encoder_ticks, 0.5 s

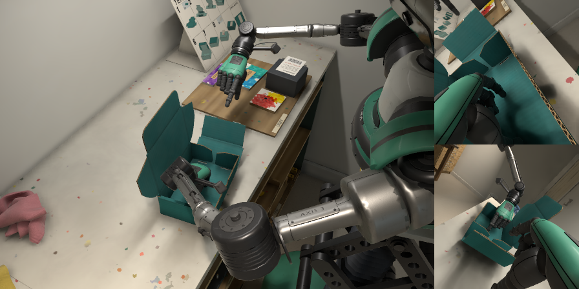R joints 35 62 -41 79 131 -76 -93, 440 -276 142, 3 42 -91, 5 91 42, 72, tips 15 -12 123, 15 106 124, 6 44 74, -10 40 66, -22 39 59. L joints 71 28 -101 76 112 -42 -64, 453 14 16, 1 0 -100, 8 100 0, 48, tips 12 -4 123, 15 -90 124, 6 -43 74, -10 -40 66, -21 -39 60. Torso joints 333. Base. Camera 230 690 906, 18 -69 -70, -96 -28 2
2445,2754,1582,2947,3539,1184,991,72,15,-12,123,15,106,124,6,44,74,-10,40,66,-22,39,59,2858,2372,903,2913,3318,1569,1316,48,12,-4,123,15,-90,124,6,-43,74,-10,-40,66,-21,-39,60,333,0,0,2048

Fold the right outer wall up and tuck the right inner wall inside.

2416,2702,1599,2871,3593,1152,919,46,15,4,124,15,84,126,6,44,74,-10,40,66,-22,39,59,2854,2392,901,2923,3304,1560,1316,33,15,-13,112,16,-79,110,7,-43,75,-10,-40,66,-21,-38,60,332,0,0,2048
